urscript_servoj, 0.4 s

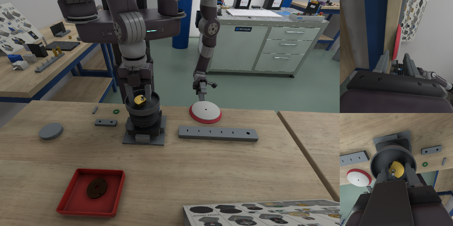R joints -24 27 42 86 0 26 44, 407 -34 163, 0 0 -100, -35 -94 0, 50. L joints 88 93 61 36 -108 -87 -99, 275 300 9, 94 -34 0, 0 0 100, 40. Torso joints 875. Base. Camera 851 -71 499, -69 23 -68, 30 95 2
servoj([-0.4139, 0.4646, 0.7336, 1.4990, 0.0074, 0.4454, 0.7617]) # right
rq_move(119) # right
servoj([1.5422, 1.6208, 1.0649, 0.6222, -1.8892, -1.5177, -1.7277]) # left
rq_move(146) # left
set_torso([0.875])
set_base([0.000, 0.000, 0.0000])

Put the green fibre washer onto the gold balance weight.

servoj([-0.4091, 0.3411, 0.7273, 1.5924, 0.0055, 0.4818, 0.7588]) # right
rq_move(111) # right
set_base([0.000, 0.000, 0.0001])
